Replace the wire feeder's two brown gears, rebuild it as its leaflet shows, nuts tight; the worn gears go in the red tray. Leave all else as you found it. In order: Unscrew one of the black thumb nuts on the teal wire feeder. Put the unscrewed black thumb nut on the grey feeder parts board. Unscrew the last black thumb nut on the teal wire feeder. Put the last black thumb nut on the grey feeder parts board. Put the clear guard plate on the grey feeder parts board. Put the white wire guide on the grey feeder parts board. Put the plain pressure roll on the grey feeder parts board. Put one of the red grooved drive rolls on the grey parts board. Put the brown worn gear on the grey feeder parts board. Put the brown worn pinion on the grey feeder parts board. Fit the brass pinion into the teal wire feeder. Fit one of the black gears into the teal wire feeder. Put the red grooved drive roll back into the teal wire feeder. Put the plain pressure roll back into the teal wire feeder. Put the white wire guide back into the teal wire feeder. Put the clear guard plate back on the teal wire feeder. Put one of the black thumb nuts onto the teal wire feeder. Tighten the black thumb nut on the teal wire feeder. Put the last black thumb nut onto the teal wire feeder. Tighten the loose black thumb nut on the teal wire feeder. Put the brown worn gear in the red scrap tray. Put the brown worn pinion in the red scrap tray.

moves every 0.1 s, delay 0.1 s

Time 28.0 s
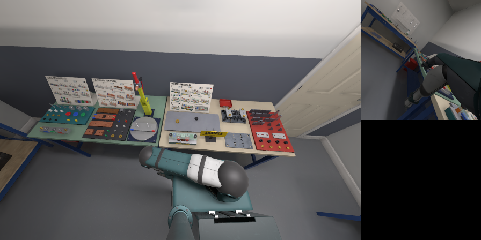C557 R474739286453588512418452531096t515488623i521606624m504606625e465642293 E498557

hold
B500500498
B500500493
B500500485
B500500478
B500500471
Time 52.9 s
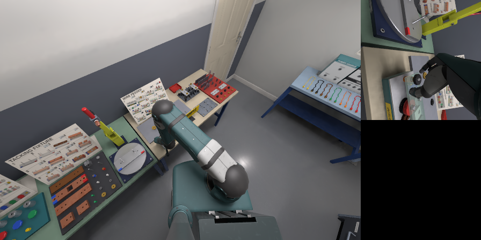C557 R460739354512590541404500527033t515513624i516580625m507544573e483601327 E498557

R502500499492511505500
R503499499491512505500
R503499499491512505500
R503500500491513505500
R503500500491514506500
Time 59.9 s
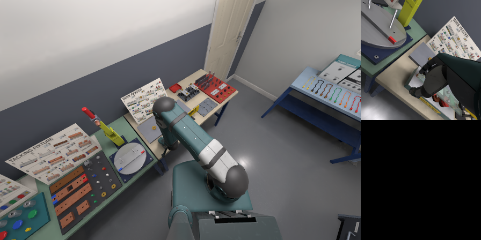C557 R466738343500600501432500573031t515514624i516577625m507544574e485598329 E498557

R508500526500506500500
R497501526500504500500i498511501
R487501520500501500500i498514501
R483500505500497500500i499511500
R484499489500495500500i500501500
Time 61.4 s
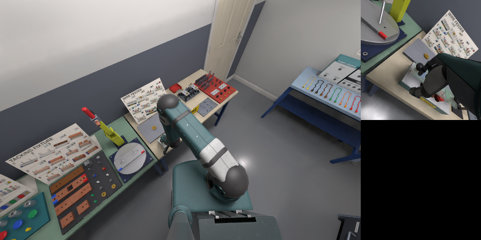C557 R469738351500600500437500578028t515514624i516571625m507544574e489597332 E498557

R483500504500497499500i499510500
R485499491500496499500i500501500
R492499492500497500500i501497500
Ri501496500
R500500499i501495500
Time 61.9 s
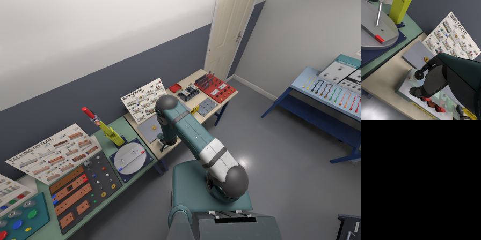C557 R463738352500600500434500575035t515514624i514584625m507544574e487597330 E498557

R500500498i501494500
R500500496i501494500
R498500488500498500500i501493500
R497500479500496500500
R504500476i501490499
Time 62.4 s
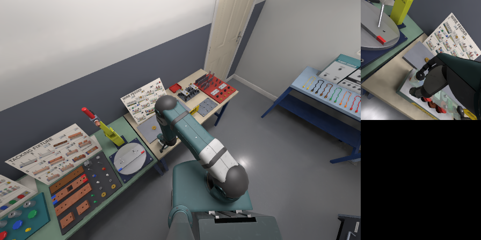C557 R462738348500600500432500573035t515514624i515585626m507544574e485597327 E498557

R513500481i501489499
R517500496500502500500i500493499
R515500511500505500500i500502500
R511500520500506500500i499505501
R508500525500506500500i499508501
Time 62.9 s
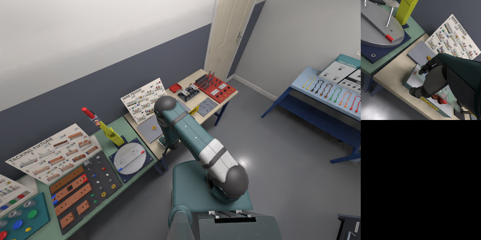C557 R468738345500600500433500575029t515514624i516572624m507544574e487597329 E498557

R497501525i498512501
R487501520500500500500i498513501
R483500505500497499500i499510500
R484499489500495500500i500501500
R489499480500495500500i501497500
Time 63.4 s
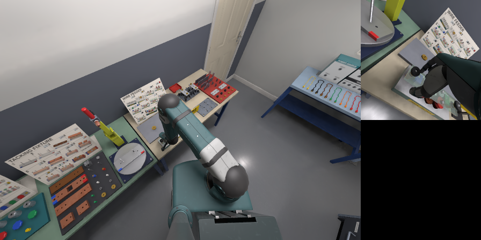C557 R465738352500600500435500576034t515514624i514583625m507544574e488597330 E498557

R494500476500495500500
R504500477i501492500
R513500482i501490500
R516500496500502500500i500491500
R515500510500505500500i500498500
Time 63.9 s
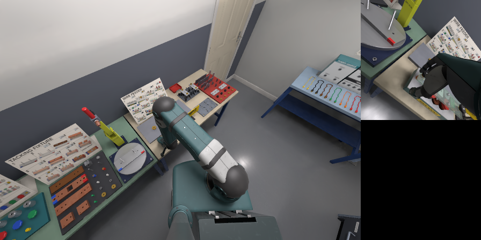C557 R465738343500600500431500572033t515514624i515580625m507544574e485597328 E498557

R512500520500506500500i500502500
R508500526500506500500i498507500
R498501526i498512501
R487501520i498514501
R483500504500498500500i499509500
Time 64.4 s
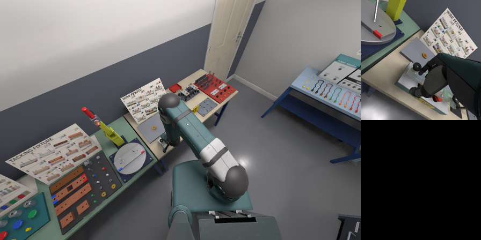C557 R469738352500600500437500578030t515514624i515575625m507544574e489597332 E498557

R485499489500495500500i500501500
R489499480500494500500i501497500
R494500477500495500500i501495500
R504501477500497500500i502492500
R513500481i501490500
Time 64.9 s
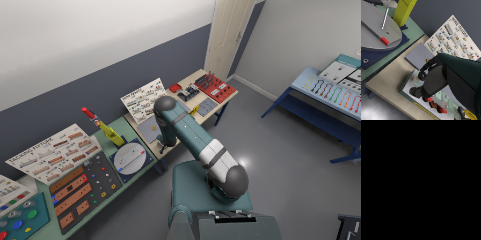C557 R462738347500600500431500573036t515514624i515586625m507544574e485597328 E498557

R517500495500502500500i500490500
R515500511499505500500i500498500
R512501520499506500500i500502500
R508500526500506500500i499507500
R497501525i498512501
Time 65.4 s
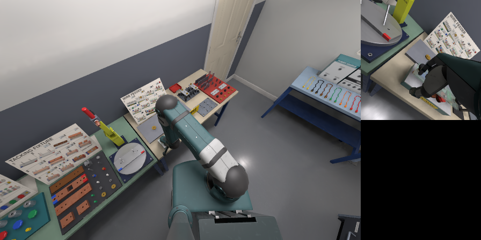C557 R469738347500600500435500576028t515514624i517570625m507544574e488597331 E498557

R486501519i499512501
R484500503500497500500i500504500
R486499491500495500500i500499500
R492499492500497500500
R497500497i500496500
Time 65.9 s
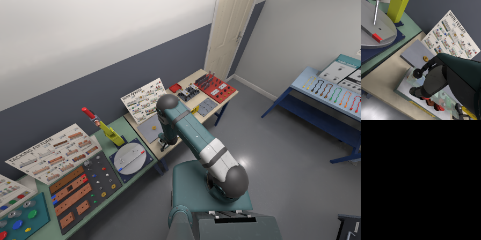C557 R464738352500600500434500575034t515514624i515583625m507544574e488597330 E498557

hold
Ri501495500
Ri501495500
R498499502i501494499
R495499506
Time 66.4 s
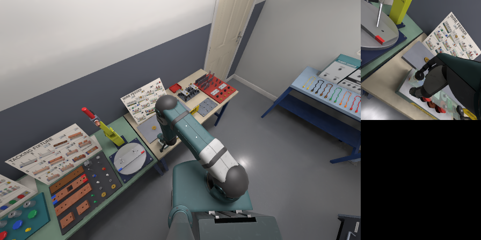C557 R463738351500600500434500575034t515514624i515582626m507544574e487597330 E498557

R494498507i500495499
R495498507i500499500
R497499504i500502501
R499500502i500503501
hold
